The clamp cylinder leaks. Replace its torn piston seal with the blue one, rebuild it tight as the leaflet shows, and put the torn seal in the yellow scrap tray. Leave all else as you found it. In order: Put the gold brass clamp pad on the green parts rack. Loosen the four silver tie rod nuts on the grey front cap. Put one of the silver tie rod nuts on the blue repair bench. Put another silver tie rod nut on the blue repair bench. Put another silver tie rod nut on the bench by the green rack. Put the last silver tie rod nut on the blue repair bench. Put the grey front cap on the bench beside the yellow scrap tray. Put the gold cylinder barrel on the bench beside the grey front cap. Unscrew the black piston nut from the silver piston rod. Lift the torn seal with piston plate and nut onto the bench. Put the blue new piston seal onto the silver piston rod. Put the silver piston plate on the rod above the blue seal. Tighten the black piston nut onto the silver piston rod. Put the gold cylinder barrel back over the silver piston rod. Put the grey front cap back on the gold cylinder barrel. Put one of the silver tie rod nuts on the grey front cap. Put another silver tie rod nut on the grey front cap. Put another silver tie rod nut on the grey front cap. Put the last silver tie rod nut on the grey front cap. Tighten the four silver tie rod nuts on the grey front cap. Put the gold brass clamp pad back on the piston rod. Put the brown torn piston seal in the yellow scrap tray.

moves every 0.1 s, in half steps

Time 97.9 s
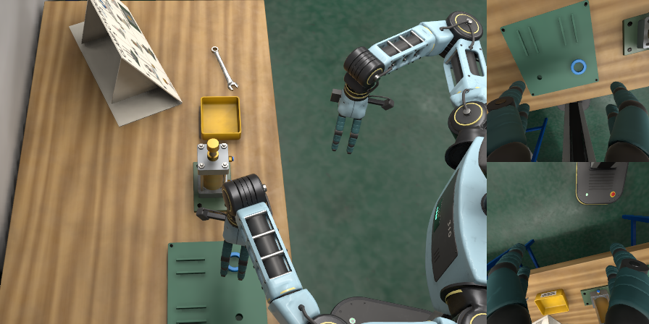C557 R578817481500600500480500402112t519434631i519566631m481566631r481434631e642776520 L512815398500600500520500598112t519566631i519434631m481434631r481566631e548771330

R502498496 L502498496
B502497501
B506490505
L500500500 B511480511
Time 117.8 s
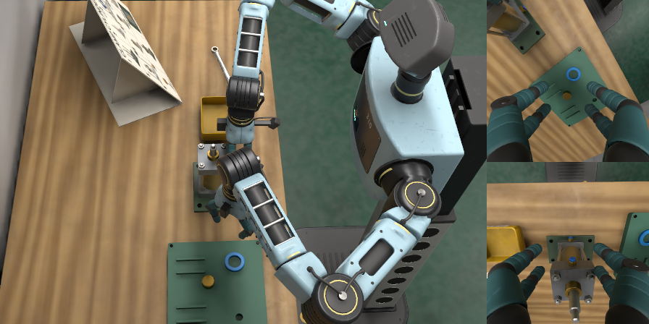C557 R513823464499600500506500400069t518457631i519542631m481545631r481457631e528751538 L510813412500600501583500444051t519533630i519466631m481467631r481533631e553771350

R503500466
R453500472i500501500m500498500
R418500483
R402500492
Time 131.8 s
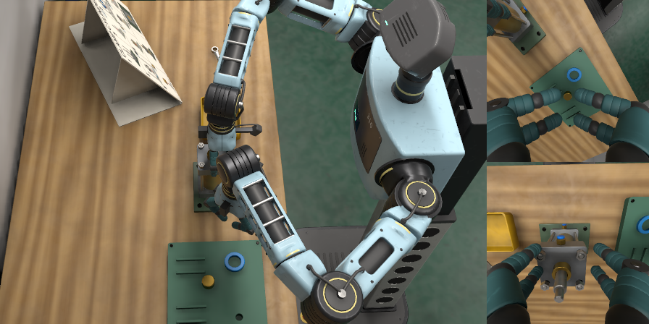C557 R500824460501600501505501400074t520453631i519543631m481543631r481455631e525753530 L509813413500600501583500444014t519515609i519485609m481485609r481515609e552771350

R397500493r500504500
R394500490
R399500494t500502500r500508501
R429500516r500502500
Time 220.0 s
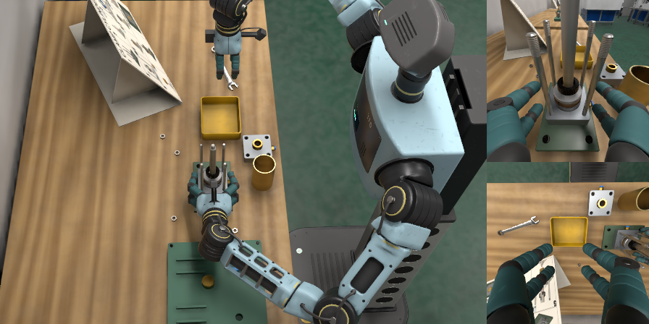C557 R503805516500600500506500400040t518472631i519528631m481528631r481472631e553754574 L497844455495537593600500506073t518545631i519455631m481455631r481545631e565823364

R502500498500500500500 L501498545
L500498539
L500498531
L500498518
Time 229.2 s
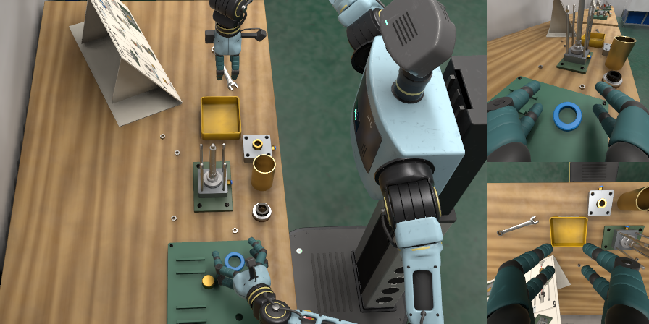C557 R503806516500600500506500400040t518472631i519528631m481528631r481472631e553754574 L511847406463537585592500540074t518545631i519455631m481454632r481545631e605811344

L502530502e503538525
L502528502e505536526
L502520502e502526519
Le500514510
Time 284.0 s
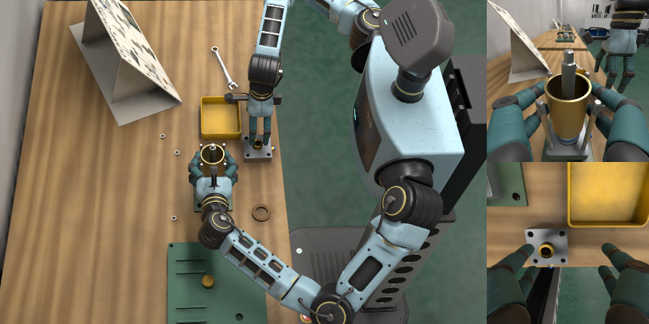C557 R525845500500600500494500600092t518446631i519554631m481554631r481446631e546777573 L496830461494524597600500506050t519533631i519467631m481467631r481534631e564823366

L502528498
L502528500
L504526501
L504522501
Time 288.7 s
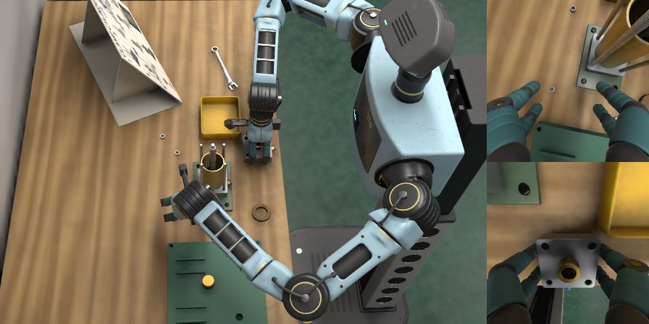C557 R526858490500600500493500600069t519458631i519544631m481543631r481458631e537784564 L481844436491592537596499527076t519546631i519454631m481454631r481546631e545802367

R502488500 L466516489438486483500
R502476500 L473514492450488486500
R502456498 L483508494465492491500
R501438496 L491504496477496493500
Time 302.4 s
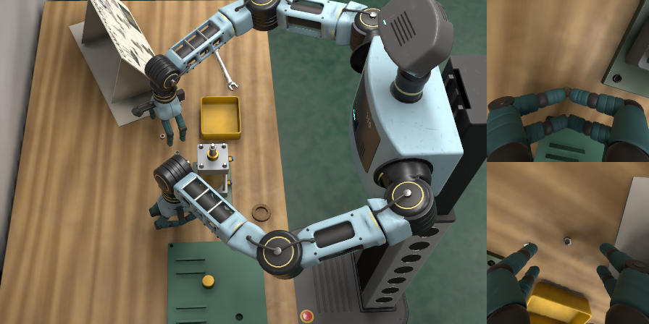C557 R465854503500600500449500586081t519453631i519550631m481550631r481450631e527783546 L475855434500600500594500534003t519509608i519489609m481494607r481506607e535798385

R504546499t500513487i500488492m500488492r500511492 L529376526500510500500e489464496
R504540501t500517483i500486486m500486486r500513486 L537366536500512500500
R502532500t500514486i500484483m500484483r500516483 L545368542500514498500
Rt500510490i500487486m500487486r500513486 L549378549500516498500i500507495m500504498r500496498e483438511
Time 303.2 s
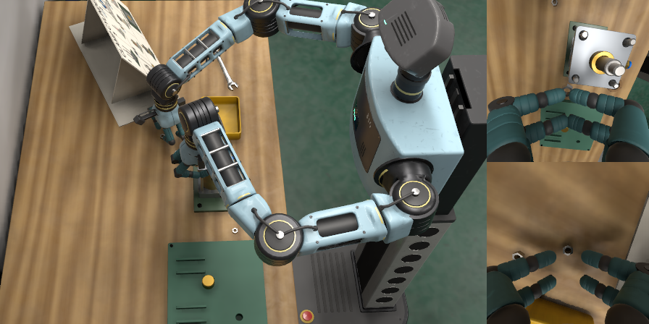C557 R465862503500600500449500586027t519479609i519522609m481522609r481478610e526787545 L489821448499600500598501518003t519509608i519489609m481494607r481506607e531782385

Rt500501500r500501499 L519510516
Rt500503499i500498499m500498499r500503498 L509516504500502498500
Rt500501500i500499500m500499500r500501500
Rt500502499i500497499m500497499r500503499
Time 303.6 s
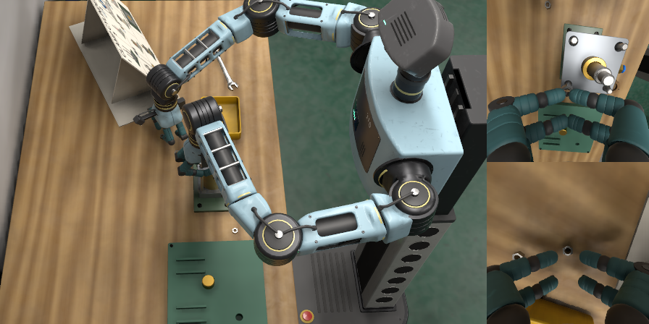C557 R465862503500600500449500586023t519482609i519520609m481520609r481480609e526787545 L491823449500600500599500516003t519509608i519489609m481494607r481506607e531782386

Rt500499500i500500501m500500501r500500501
Rt500499500i500499500m500499500r500501500 L502498500
R504500501t500504500i500495500m500495500r500505500 Li500508493m500505497r500495497
R504510501m500495500r500505500 L502504500i500509493
R504520501t500505500i500495500m500495500r500505500 L502510498t500496498m500506497
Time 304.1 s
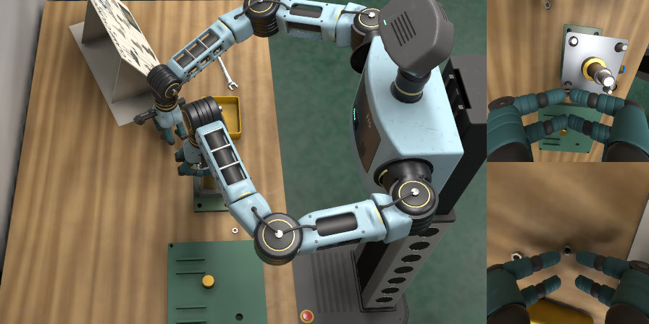C557 R465863503500600500449500586015t519485609i519516609m481516609r481484609e527787545 L491824450500600500599500516003t519509609i519490609m481494607r481506607e531782386

R502520498t500505500i500495500m500495500r500505500 L504514499
R502510498500502500500t500505500i500495500m500495500r500505500 L502514498r500494496
R502502498t500505500i500495500m500495500r500505500 L502512498
R502498498500500500500t500501500i500500501m500495500r500505500 L502508498500504500500
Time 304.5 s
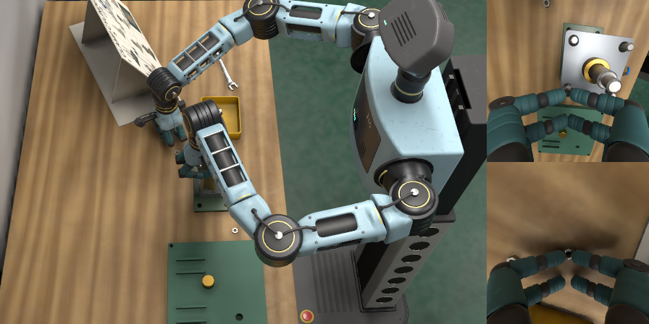C557 R465865503500600500449500586006t519490609i519512609m481511609r481489609e526788544 L491826449500600500599500516003t519510610i519490608m481494608r481506607e531784385

Rt500499500i500501500m500495500r500505500 L500504498500526500500
R502502500500500500500m500495500r500505500 L496502499500554500500
Rt500501500i500498499m500499500r500500499 L492502500500584500500
R502500500500500500500t500503498i500495497m500498497r500502497 L487502502500604500500
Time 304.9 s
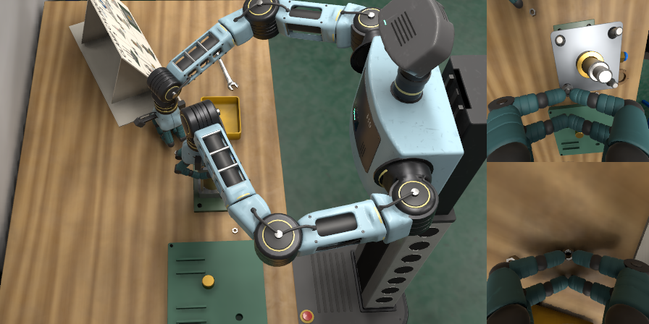C557 R465865503500600500449500586007t519490609i519512609m481507609r481493609e526788544 L489826449500600501599500484003t519509609i519490608m481494608r481506607e531783386

L485502505500616502500
Rt500503499i500496498 L484502507500612502500
Ri500497499m500498499 L491502506498580502500
Ri500496498m500497498r500503498 L495502503498544502500
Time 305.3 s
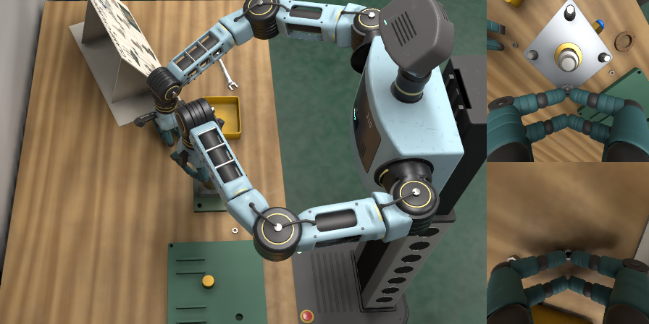C557 R465865503500600500449500586004t519491608i519511608m481506607r481493607e526788544 L487826451500600500574500433003t519509609i519490608m481494608r481506607e530781388

Rt500503498i500495497
L500502498500504500500
Ri500494496m500496497r500505497
hold
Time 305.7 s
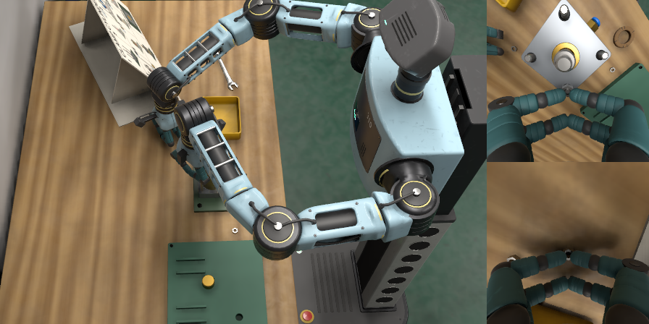C557 R465865503500600500449500586004t519491608i519510608m481506607r481494607e526788544 L487826451501600500572500430003t519509609i519490608m481494608r481506607e530781388

Rt500504498i500492496m500495497r500505497 L502500498
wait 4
Rt500505497m500495496r500505497
Lt500495496i500508495
Rm500496496r500504497 Lm500505496r500495496
Lm500504496r500496496
Rm500497496r500503497 Lt500498498i500504498m500501498r500499498
Ri500493496m500496497r500504497 L502502498t500501500i500499500m500498500r500502500
Rm500495498 Lt500503500i500497500m500496500r500504500
Ri500494496r500504498 Lt500505500i500495500m500494500r500506500
Rt500504497 L500490498t500510501i500489501m500488501r500512501
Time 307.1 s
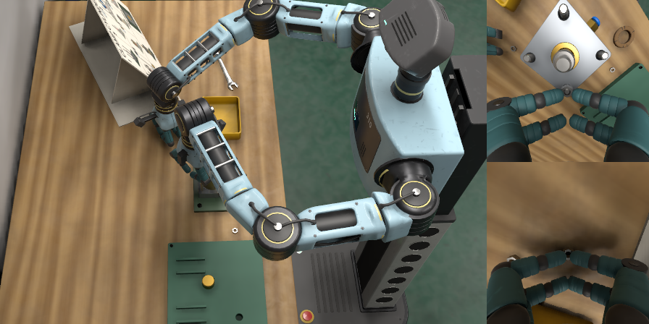C557 R465865503500600500449500586004t519491608i519510608m481506608r481494607e526788544 L487826450500600500572500430010t519513609i519486608m481489608r481511607e530781388

Rm500496497 L500474500t500508500
L505460497500484500500t500504500i500496500r500507501
L511458494500458500500
R504494499 L518468490500428500500i500501500
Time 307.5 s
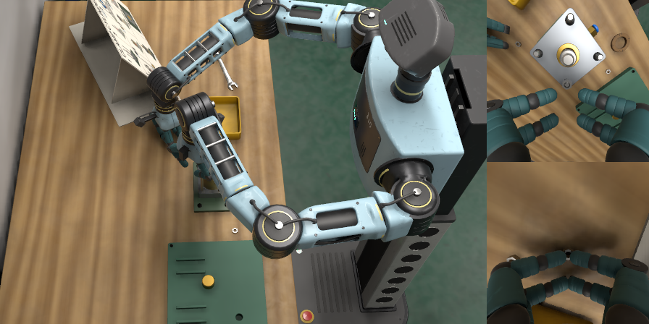C557 R465865503500600500449500586004t519491608i519510608m481506608r481494607e526788544 L487820450500600500581500441022t519519609i519480609m481481609r481519609e530779388

R504480499 L522482484500404500500
R508460491500488500500 L526494483500390500500
R514438482500470500500 L528500481500382500500e508502473
R523420466500444500500 L528500481500380500500m500501500e508490471
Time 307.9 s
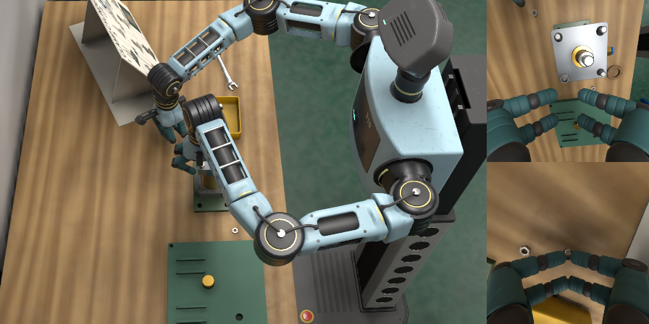C557 R466858501500600500441500580004t519491608i519510608m481506608r481494607e527786546 L491819447500600500600500501022t519519609i519481609m481480609r481520609e531779384

R532404452500418500500 L528500481500380500500
R539396441500398500500 L528500481500380500500
R542390437502388500500 L528500481500380498500
R544390436502386498500 L528500481500380498500
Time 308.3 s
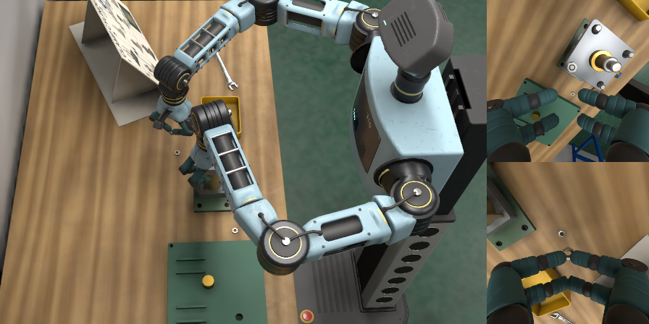C557 R472841492499600500406499535003t519491608i519510608m481506608r481494607e526779547 L496819444500600500576500565022t519519609i519481609m481481609r481520609e532778379

R544392434500386498500 L528500483500380498500
R544400434500386498500 L528500481500380500500
R544414434500386498500 L528500483500380500500
R542434437500390498500 L526500481500380500500
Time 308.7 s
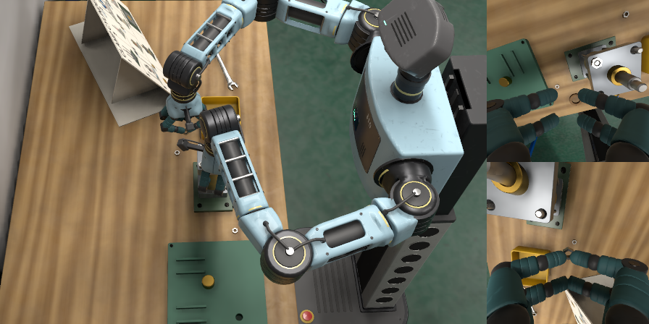C557 R479824481499600500405499469004t519491608i519510609m481506608r481494607e525772544 L500819441500600500515500599022t519519609i519481609m481481609r481520609e534779375

R541454441500396498500 L526500483500380500500
R535476450500410498500 L526500483500380498500
R529492459500426500500 L528498483500380498500e511488478
R520506471500450500500 L528498483500380498500e511480478
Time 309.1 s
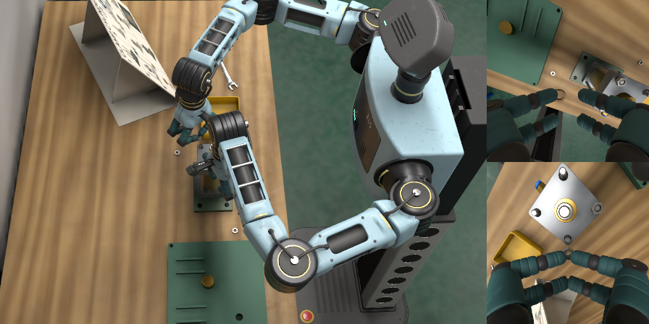C557 R484820473500600500429500429004t519491608i519510609m481506608r481494607e524770539 L504820439500600501455499589022t519519609i519481609m481481609r481520609e536779371

R513516484 L528498483498380500500
R507518495 L528502483498380500500
L528506485500380498500
L526532485500388498500
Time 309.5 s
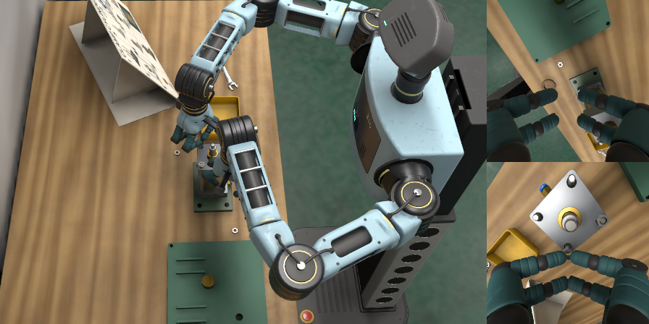C557 R485823471500600500438500422004t519491608i519510609m481506608r481494607e523771538 L508820436500600500405499530022t519519609i519481609m481481609r481520609e538777367

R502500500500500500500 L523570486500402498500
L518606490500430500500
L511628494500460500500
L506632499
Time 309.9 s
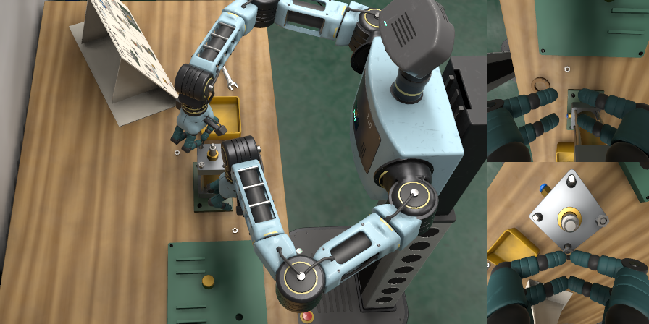C557 R485823471500600500438500421004t519491608i519510609m481506608r481494607e523771538 L511838434500600500400500491022t519519609i519481609m481481609r481520609e541784364

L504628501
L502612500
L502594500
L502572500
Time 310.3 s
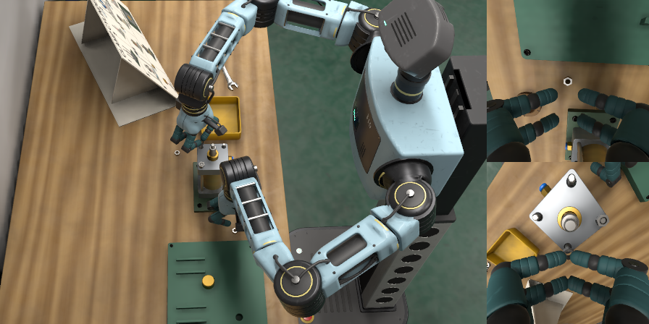C557 R485823471500600500438500421004t519491608i519510609m481506608r481494607e523771538 L511857434501600500400501490022t519519609i519481609m481481609r481520609e542793365

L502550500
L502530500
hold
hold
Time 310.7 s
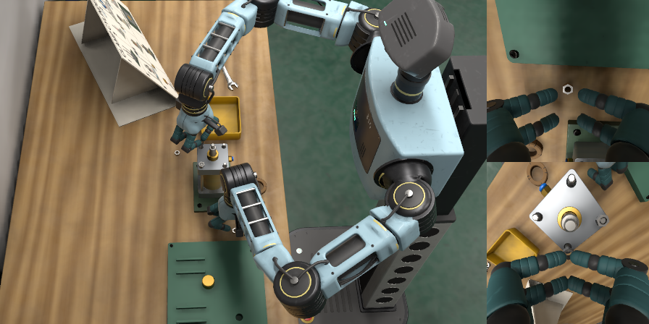C557 R485823471500600500438500421004t519491608i519510609m481506608r481494607e523771538 L511862434500600500400500490022t519519609i519481609m481481609r481520609e543796365

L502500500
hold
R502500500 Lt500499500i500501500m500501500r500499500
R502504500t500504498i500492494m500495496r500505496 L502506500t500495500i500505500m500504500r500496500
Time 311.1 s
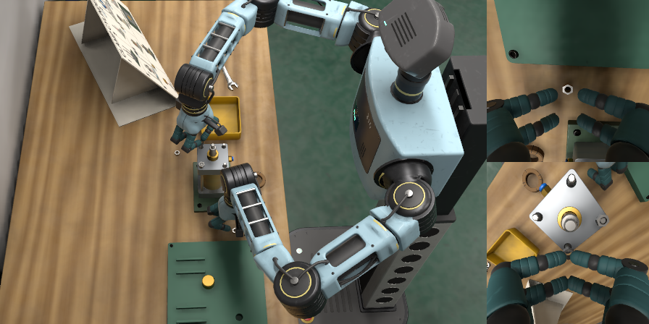C557 R485823471500600500438500421004t519491608i519510609m481506608r481494607e523771538 L511862434500600500400500490021t519518609i519481609m481482609r481519609e543796365

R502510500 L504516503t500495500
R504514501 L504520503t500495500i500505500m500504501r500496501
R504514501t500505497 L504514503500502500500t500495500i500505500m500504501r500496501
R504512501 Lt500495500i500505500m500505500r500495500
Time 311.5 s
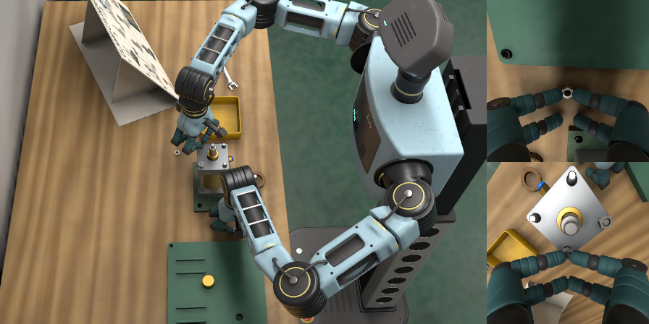C557 R486825471500600500438500421003t519491609i519510608m481506607r481494607e523772538 L511865434500600500400500491008t519512609i519487609m481487609r481514609e543797366

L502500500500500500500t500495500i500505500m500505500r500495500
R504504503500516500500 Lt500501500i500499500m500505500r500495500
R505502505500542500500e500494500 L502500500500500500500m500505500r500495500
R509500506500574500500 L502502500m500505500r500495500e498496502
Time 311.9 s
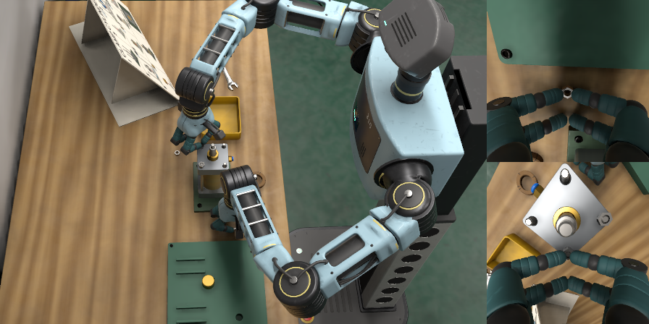C557 R486826471500600500432500427003t519491609i519510608m481506607r481494607e523772538 L511865434500600500400500491008t519512610i519487609m481492609r481509609e543797366

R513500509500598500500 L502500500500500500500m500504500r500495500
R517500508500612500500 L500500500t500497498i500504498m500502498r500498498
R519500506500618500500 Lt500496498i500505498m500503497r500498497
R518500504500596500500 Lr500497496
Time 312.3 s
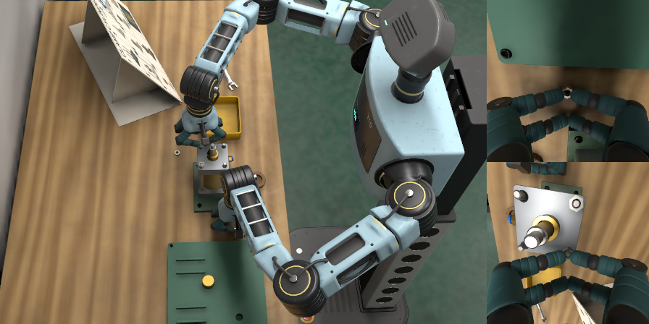C557 R489826473500600500401500488003t519491609i519510608m481506607r481494607e524771540 L511865434500600500400500491005t519510608i519489608m481494609r481507609e542796366

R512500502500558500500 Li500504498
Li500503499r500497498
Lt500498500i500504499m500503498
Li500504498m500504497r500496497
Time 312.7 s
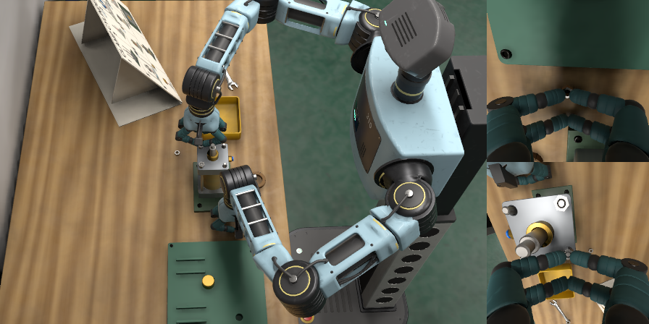C557 R489826473500600500400500505003t519491609i519510608m481506607r481494607e524771541 L511865434500600500400500491003t519509608i519489608m481494608r481507608e542796366

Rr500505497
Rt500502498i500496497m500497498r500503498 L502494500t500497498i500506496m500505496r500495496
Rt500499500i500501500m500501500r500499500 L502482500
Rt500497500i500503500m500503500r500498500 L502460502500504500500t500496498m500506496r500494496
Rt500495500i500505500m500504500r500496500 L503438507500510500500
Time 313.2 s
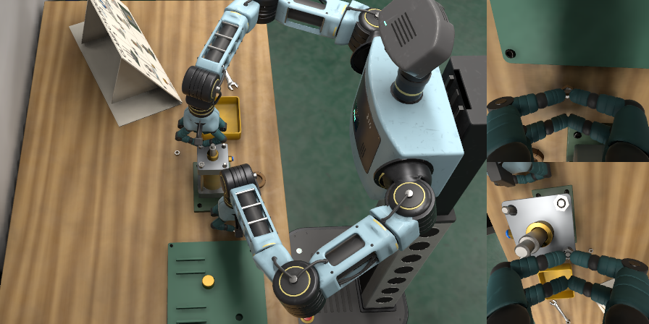C557 R489826473500600500400500504005t519490609i519511608m481507608r481493608e524771541 L511862434500600500400500491003t519509608i519490608m481495608r481506608e542795366

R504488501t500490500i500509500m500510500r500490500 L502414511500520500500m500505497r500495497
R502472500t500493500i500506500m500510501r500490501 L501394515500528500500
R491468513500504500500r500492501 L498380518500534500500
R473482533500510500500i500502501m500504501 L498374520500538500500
